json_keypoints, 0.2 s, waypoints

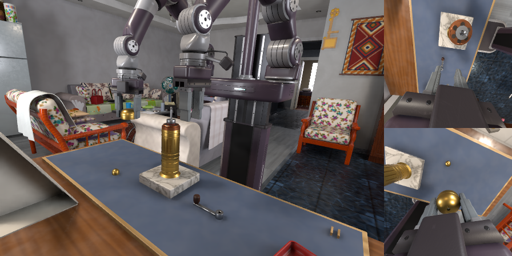R 482 -180 209, 1 -1 -100, 49 -87 1, 55. L 487 102 248, 0 0 -100, -100 6 0, 35. Base. Camera 894 413 344, -78 -58 -25, -61 79 5
{"right": {"points": [481.2, -179.3, 328.7, 463.9, -147.7, 208.3, 500.3, -212.9, 209.1]}, "left": {"points": [487.2, 102.4, 368.1, 459.2, 103.6, 248.3, 514.0, 100.5, 248.0]}, "base": [0.0, 0.0, 0.000]}

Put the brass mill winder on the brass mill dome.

{"right": {"points": [477.6, -131.2, 360.5, 460.8, -100.9, 240.4, 494.8, -161.7, 240.6]}, "left": {"points": [489.5, 118.6, 351.5, 462.0, 116.1, 231.6, 516.5, 122.0, 231.5]}, "base": [0.0, -0.2, 0.000]}
